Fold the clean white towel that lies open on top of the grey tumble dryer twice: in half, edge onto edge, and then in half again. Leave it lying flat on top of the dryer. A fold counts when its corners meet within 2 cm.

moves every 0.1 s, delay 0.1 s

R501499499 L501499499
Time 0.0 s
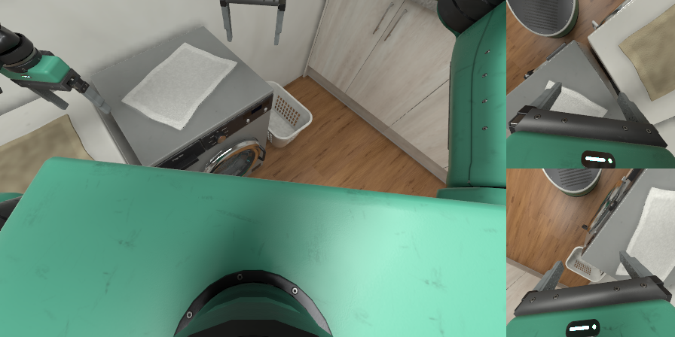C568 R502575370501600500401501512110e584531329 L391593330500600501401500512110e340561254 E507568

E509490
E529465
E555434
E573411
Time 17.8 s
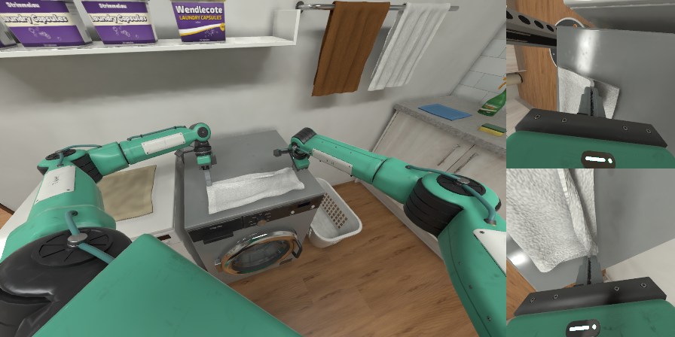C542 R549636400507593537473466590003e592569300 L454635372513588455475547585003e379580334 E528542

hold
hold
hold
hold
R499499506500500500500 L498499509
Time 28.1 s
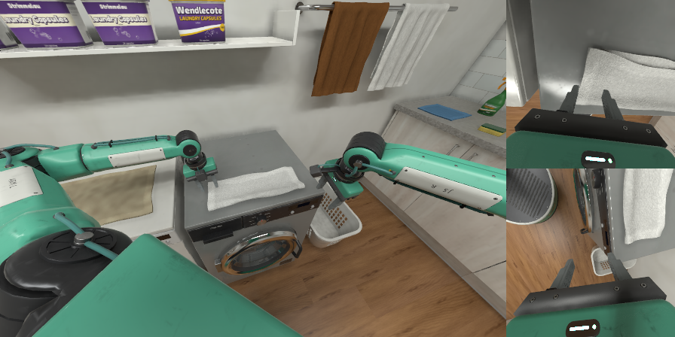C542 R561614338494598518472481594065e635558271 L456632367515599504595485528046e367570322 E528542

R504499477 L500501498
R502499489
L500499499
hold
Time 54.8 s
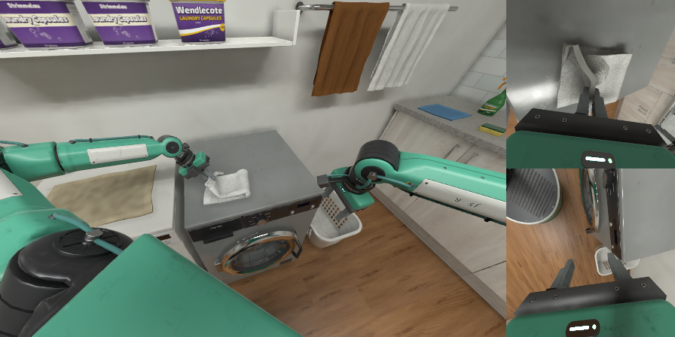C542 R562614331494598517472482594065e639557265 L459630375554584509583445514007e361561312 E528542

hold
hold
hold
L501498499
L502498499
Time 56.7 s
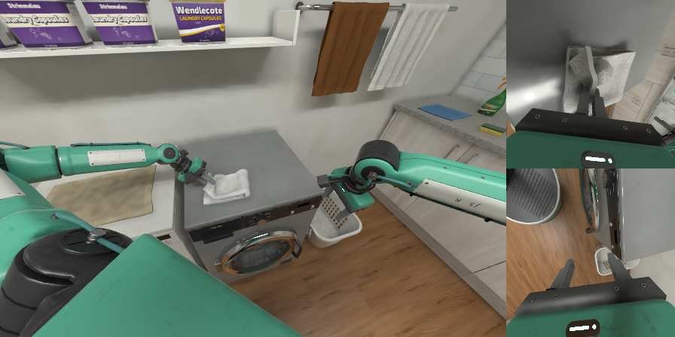C542 R562614331494598517472482594065e639557265 L458636375564577507576436508007e360560312 E528542

L505492501500500501500
L511483503500501502500
L518475505500501503500
L522470507500501504500
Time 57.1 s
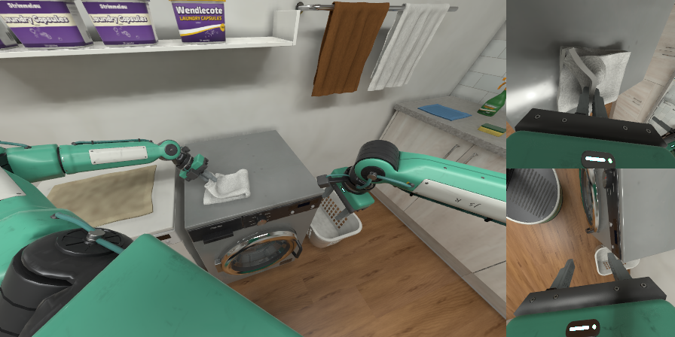C542 R562614331494598517472482594065e640557265 L460632376562578506578437508007e361561312 E528542

L527468508500501505500
L530467510500502505500
L533469510500502505500
L535471511500502506500
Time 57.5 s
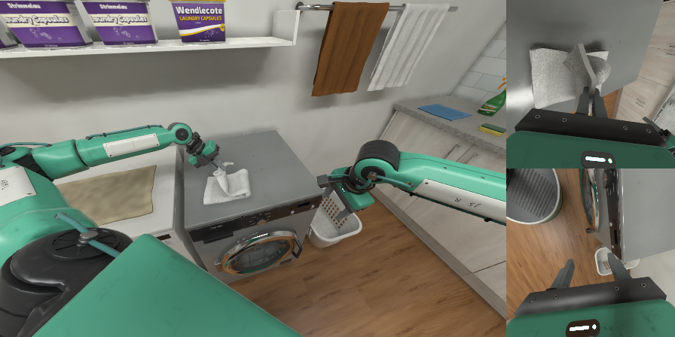C542 R562614331494598517472482594065e639557265 L471619381557582505582443507007e365568320 E528542

L537475511500501506500
L540477511500501505500e541518539
L541483510500502505500
L541487510500502506500
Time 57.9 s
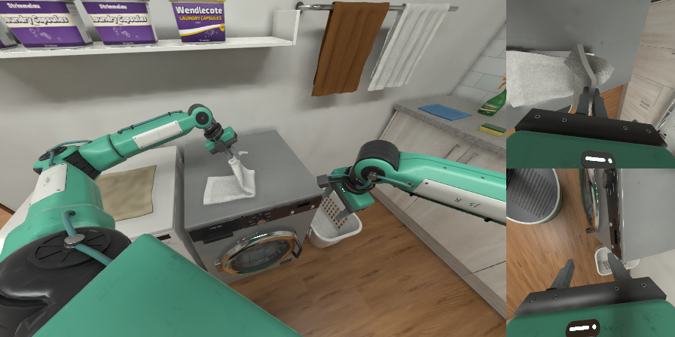C542 R562614331494598517472482594065e639557265 L487609386550586503586449506007e379578334 E528542

L538494509500501505500
L534497508500501504500
L528501506500501504500
L522502504
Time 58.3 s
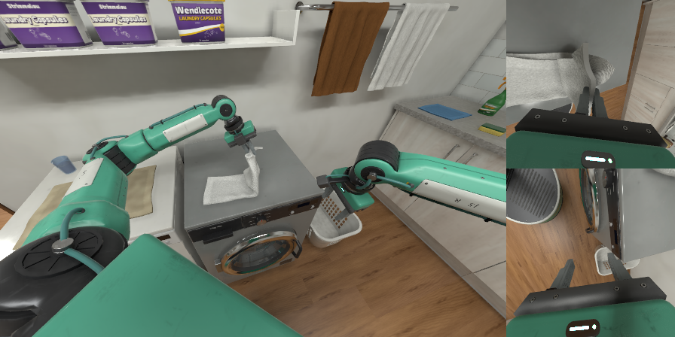C542 R562614331494598517472482594065e639557265 L501607390544590502589456504007e396582347 E528542

L506501500
L487498497501499499500
L472498495501499498500
L464500493501499497500
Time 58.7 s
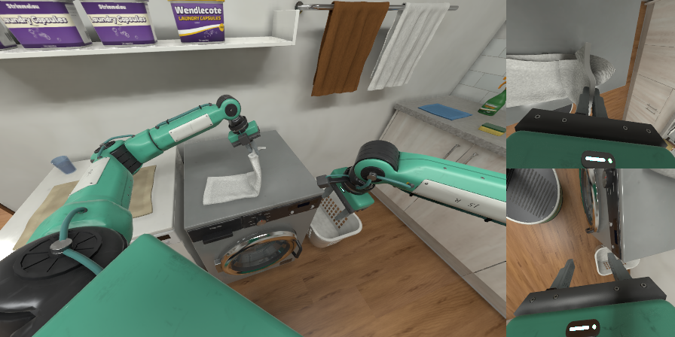C542 R562614330494598517472482594065e639556265 L501608390544590502590456504007e399583349 E528542

L462505492500499497500
L463509491500499497500
L465513490500499496500
L466517489500498496500
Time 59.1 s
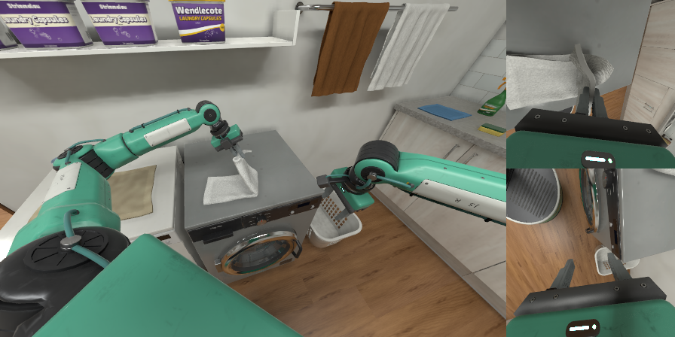C542 R562614331494598517472482594065e639557265 L487611388548588504588452505007e384580339 E528542

L467520488500498496500
L469522488500499497500
L472523487500499497500
L473525486500499497500
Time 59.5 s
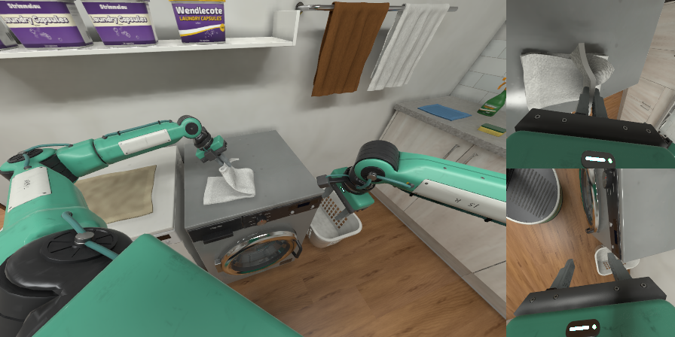C542 R562614331494598517472482594065e639557265 L473620383552585505585447507007e371574327 E528542

L476524486500499497500
L479521487500499497500
L484516490500499497500
L488512491500499498500
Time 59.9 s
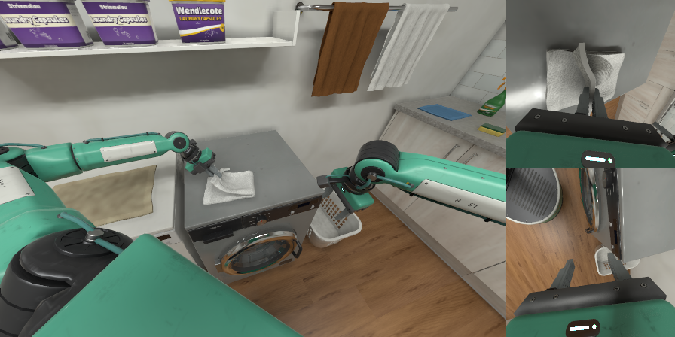C542 R562614331494598517472482594065e640557265 L464629378556583506582444508007e364567317 E528542

L493507494
hold
hold
hold
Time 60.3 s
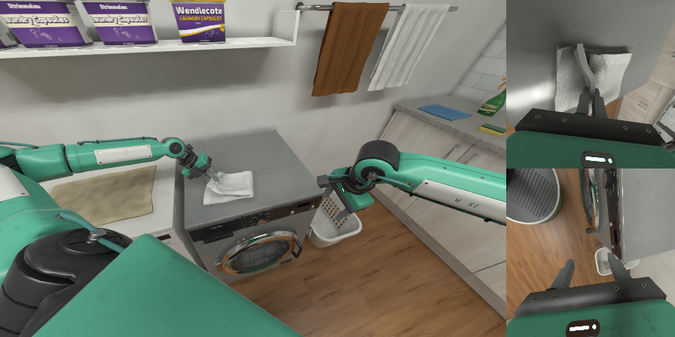C542 R562614331494598517472482594065e639557265 L461632377557582506582443509007e362563315 E528542

hold
L500503497
L500508494
L500510493
L500508495
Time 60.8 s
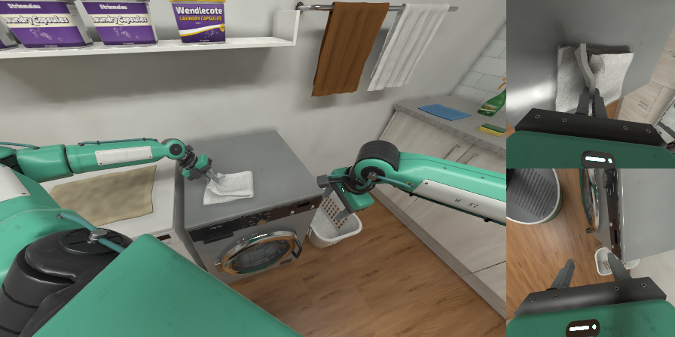C542 R562614331494598517472482594065e639557265 L461634376557582506582443509007e362564315 E528542

L500504497
hold
hold
L500499498501500500540
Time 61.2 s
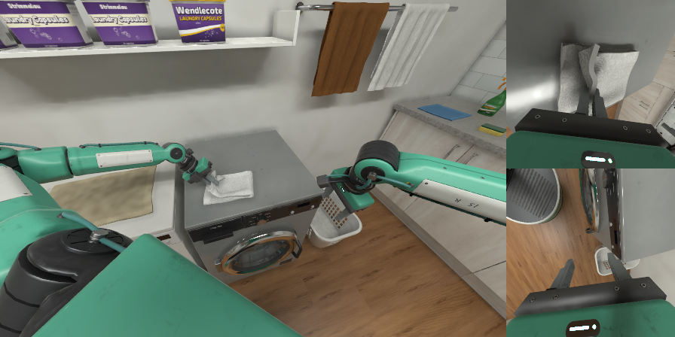C542 R562614331494598517472482594065e639557265 L461637375557582506582443509007e362564315 E528542

L500499498501500500540
L500499499500500500535
L500498499
hold
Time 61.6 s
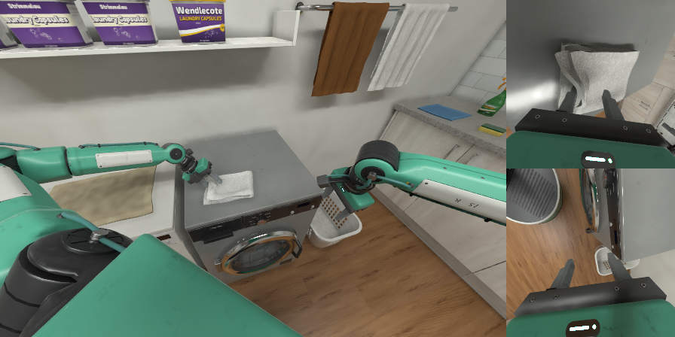C542 R562614331494598517472482594065e639557265 L461637375557582506582443508050e362564314 E528542

hold
hold
hold
L490497497
L478494496
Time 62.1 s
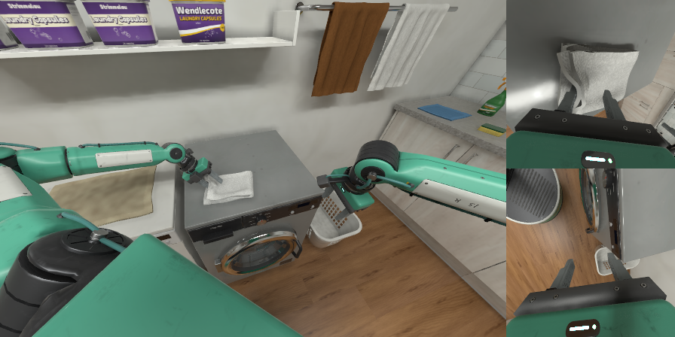C542 R562614331494598517472482594065e639557265 L461637375557582506582443509050e362563314 E528542

L470490495500499502500
L469485494499499505500
L475481494498498511500
L482478496498498515500
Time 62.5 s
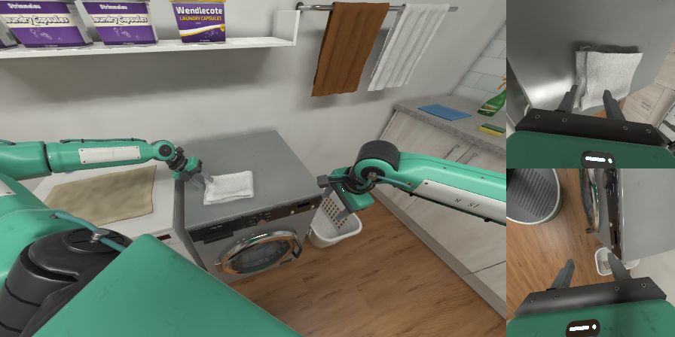C542 R562614331494598517472482594065e640557265 L450633373554584506583445510050e359555308 E528542

L491474497498498517500
L496472498498497517500
L503471497498497517500
L508471498498497516500
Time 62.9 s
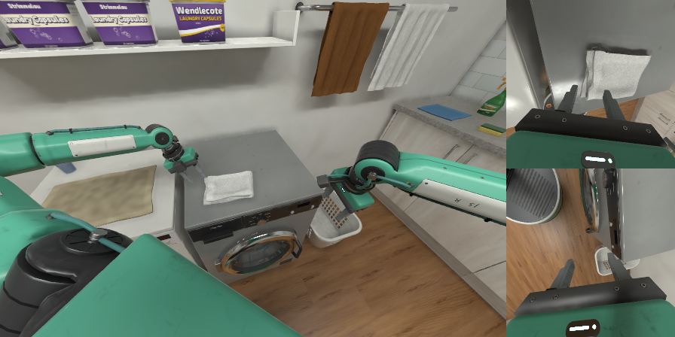C542 R562614331494598517472482594065e639557265 L445623372534594505593466514050e359554308 E528542

L510474498498498513500
L510480499499499510500
L506488498499499506500
hold
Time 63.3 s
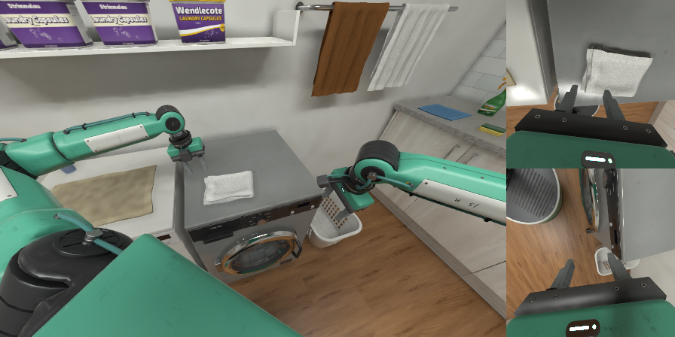C542 R562614331494598517472482594065e639557265 L448613372516599503597484518050e363565317 E528542

L500498498500500500500
hold
L500501500500500500460
L496511505500500502460
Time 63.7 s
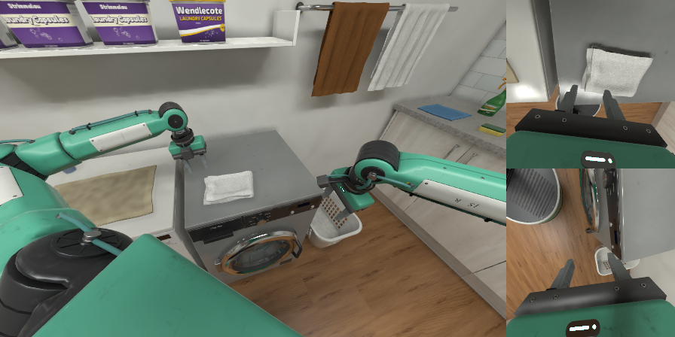C542 R562614331494598517472482594065e640557265 L449612372514599503597486519050e364566319 E528542

L490523511499501504464
L486532516499501505500
L484537518499500506500e507511509
L486539516499500507500
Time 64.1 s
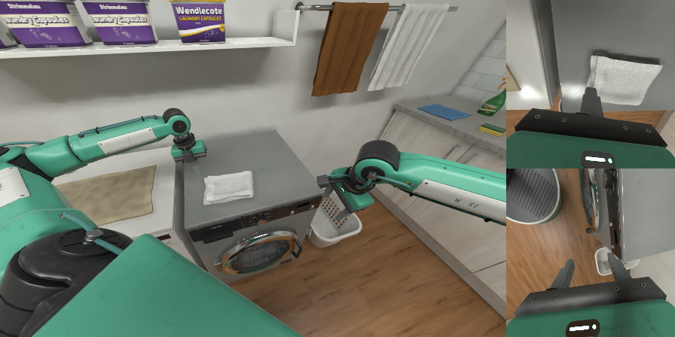C542 R562614331494598517472482594065e639557265 L445620376510600502598490518000e365569320 E528542

L489536513499500507500
L493532508
L495527505500500502500
L497521501
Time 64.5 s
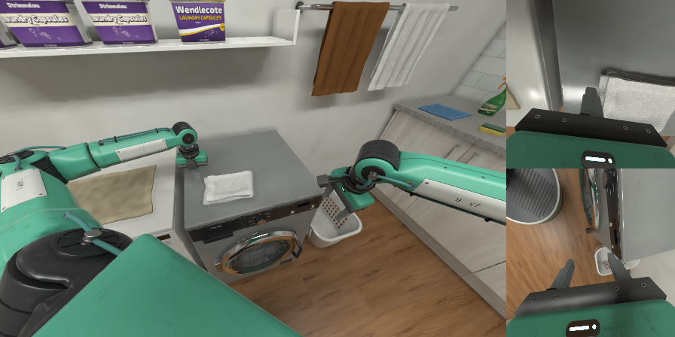C542 R562614331494598517472482594065e639556265 L440636382501600499598499519000e368574323 E528542

L499515500
L503508502
L507502505
L508499507
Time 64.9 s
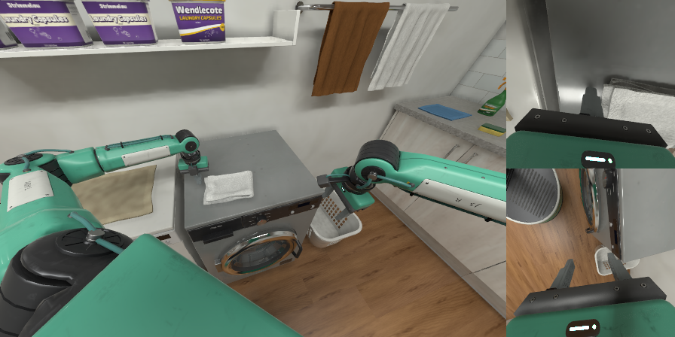C542 R562614331494598517472482594065e640556265 L440643383501600499598500518000e369576324 E528542

L508498507
L508498506
L508498506
hold
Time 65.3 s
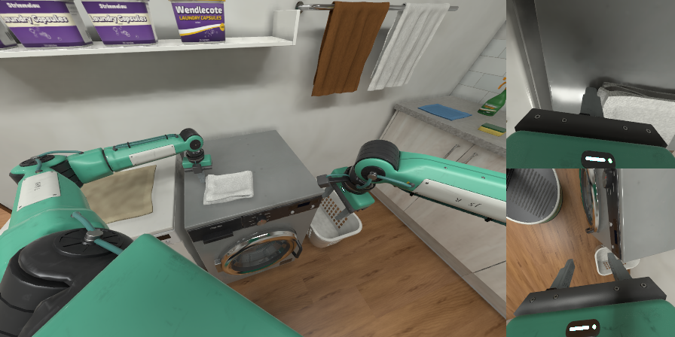C542 R562614331494598517472482594065e639556265 L443643387501600499598500519000e372580327 E528542

hold
hold
hold
L501499499
L498497498
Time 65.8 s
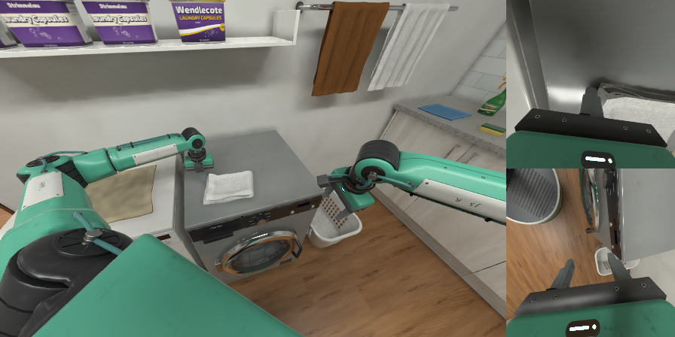C542 R562614331494598517472482594065e639556265 L444643388501600499598500519000e373581328 E528542

L491491494
L487482490
L489472486501500498500
L495465485501500497500
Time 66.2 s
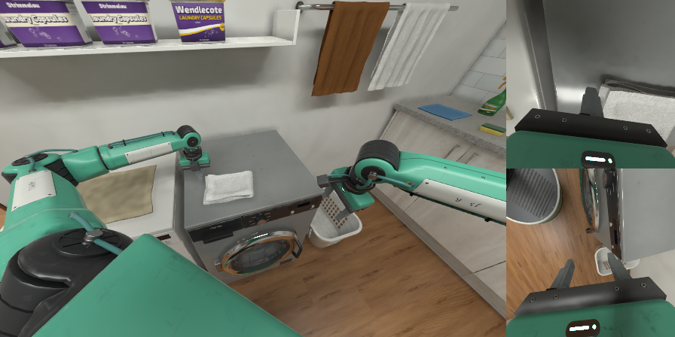C542 R562614331494598517472482594065e639556265 L440638385501600500598499519000e370577325 E528542

L502461485501500496500
L508461487501500497500
L511465489501500497500
L512470490
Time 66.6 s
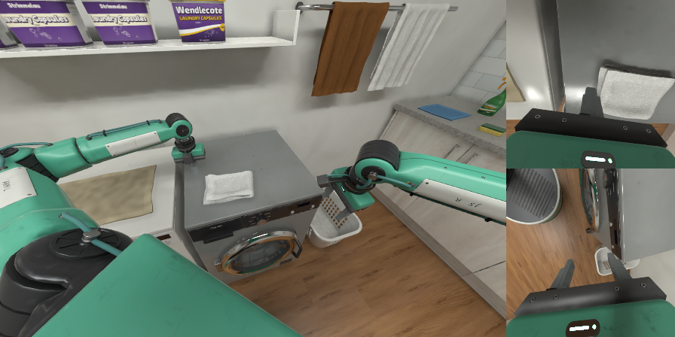C542 R562614331494598517472482594065e639556265 L442623380506600502598494518000e366570321 E528542

L511476492500500498500
L509483494
L505491497
L502496498
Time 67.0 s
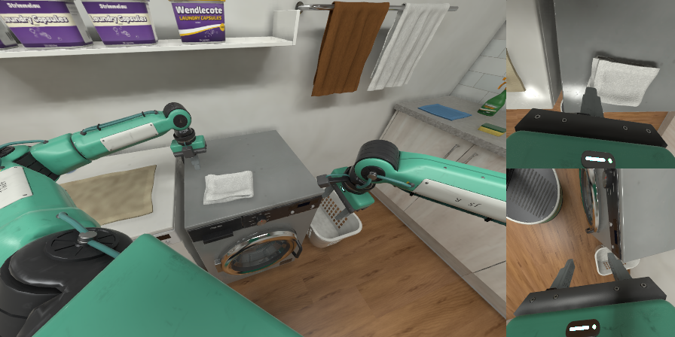C542 R562614331494598517472482594065e639556265 L446615377508600502598492518000e366569322 E528542

hold
hold
L508508507500500501535
L515518515500500502500
L520529520499500504500
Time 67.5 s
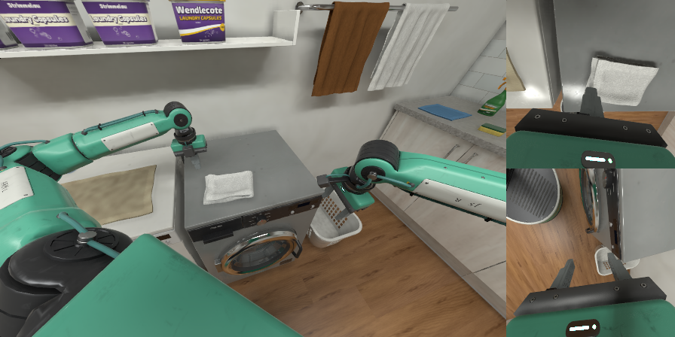C542 R562614331494598517472482594065e640556266 L447615379508600502598492518008e368571323 E528542

L519533520499500504500
L517535516500500504500
L513533512500500504500
L508530507
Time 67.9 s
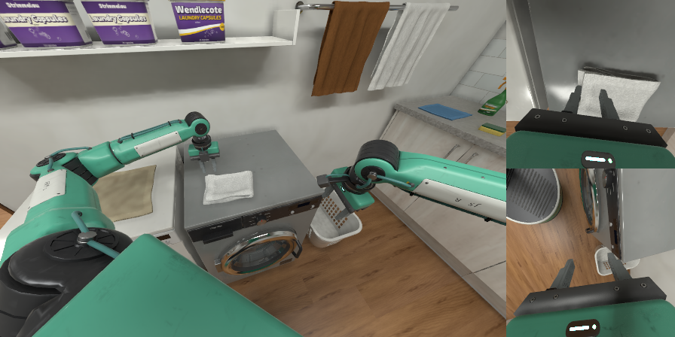C542 R562614331494598517472482594065e639556265 L454629387503600500598497518035e378582332 E528542

L505525504
L502519501
L501514500
L501507499
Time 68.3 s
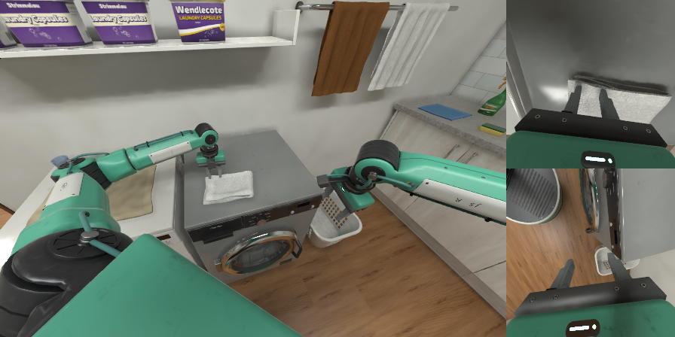C542 R562614331494598517472482594065e639556265 L456640390500600500598500518035e382588334 E528542

L501500499
L503489498
L506479495
L515471489
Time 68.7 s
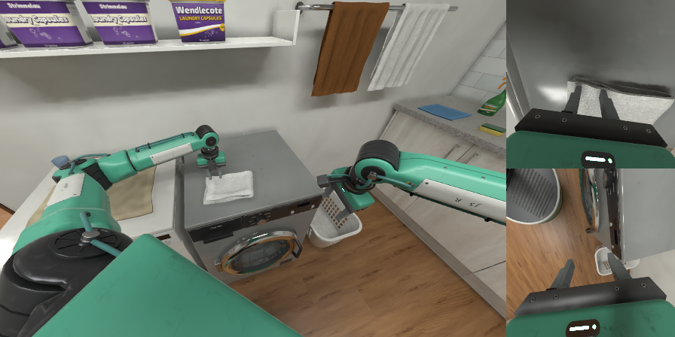C542 R562614331494598517472482594065e639556265 L457640390500600500598500518035e382588335 E528542

L524470483
L534476476
L541484471e524508516
L543494469
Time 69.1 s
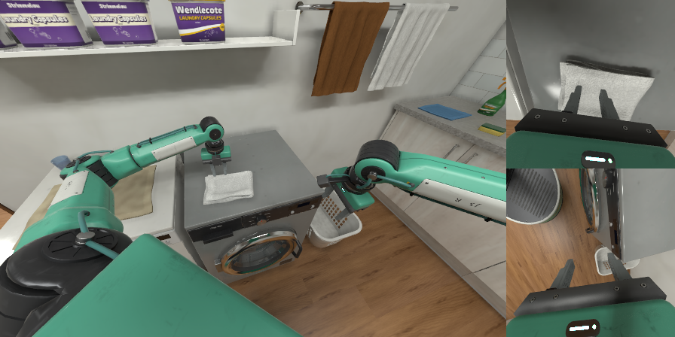C542 R562614331494598517472482594065e639556265 L466630384501600500598499519035e386588338 E528542

L542502470
L537511473
L530517477
L521521483
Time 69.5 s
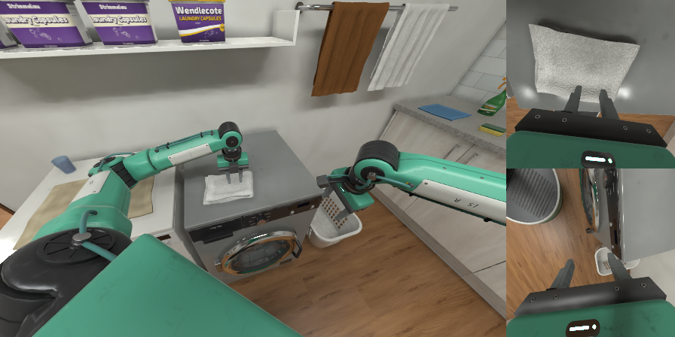C542 R562614331494598517472482594065e639557265 L483631372500600500598500519035e396594343 E528542

L514522489
L507519494
L503514497
L501507498
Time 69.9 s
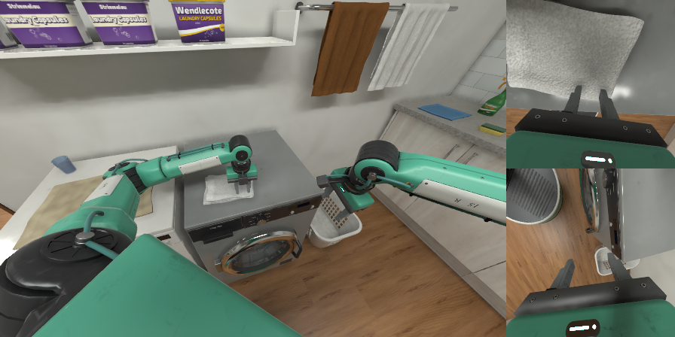C542 R562614331494598517472482594065e639557265 L489640367500600500598500519035e401600344 E528542

L501503498
hold
hold
L499487500
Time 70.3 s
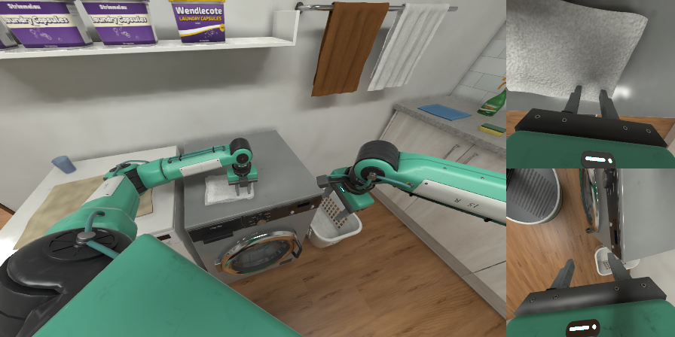C542 R562614331494598517472482594065e639557265 L490642367501600500598499519035e401600344 E528542

L496473502
L489462505
L481458509500500501500e488473504
L471458514e480465501
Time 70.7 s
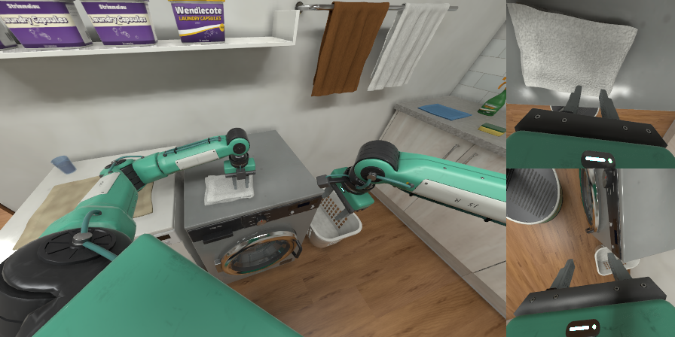C542 R562614331494598517472482594065e639557265 L487631369501600500598499519035e400597345 E528542

L465462517
L463470518500499500500
L465477517
L470483514
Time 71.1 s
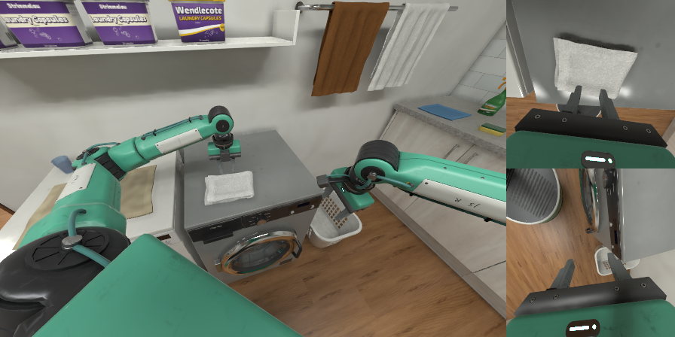C542 R562614331494598517472482594065e639557265 L473617376500600500598500519035e390584343 E528542

L477487511
L487493506
hold
L500499499
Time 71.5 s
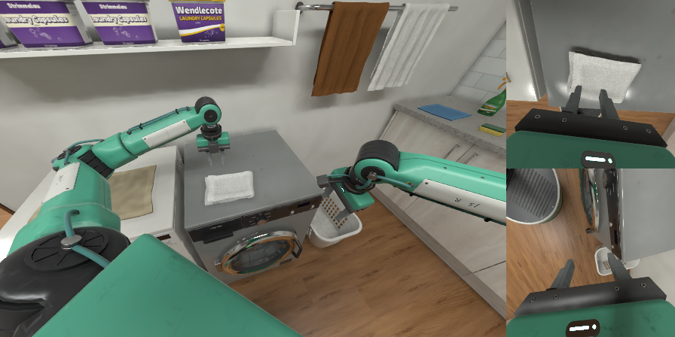C542 R562614331494598517472482594065e639557265 L464612380500600500598500519035e384580339 E528542

hold
hold
hold
hold
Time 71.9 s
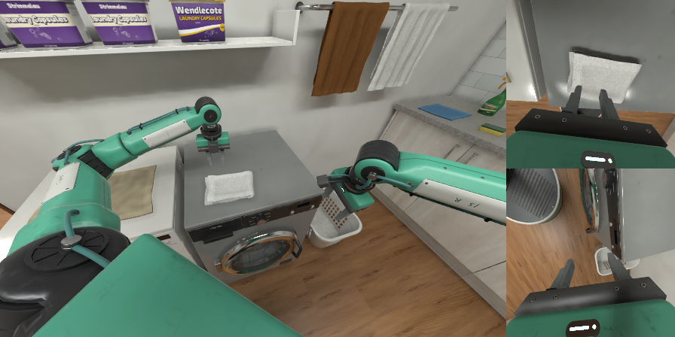C542 R562614331494598517472482594065e639557265 L464613380500600500598500519035e384580339 E528542

hold
hold
hold
hold
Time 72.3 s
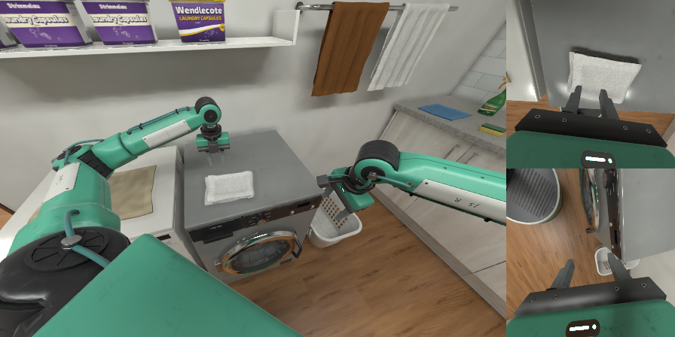C542 R562614331494598517472482594065e639557265 L464613380500600500598500519035e384580339 E528542

done
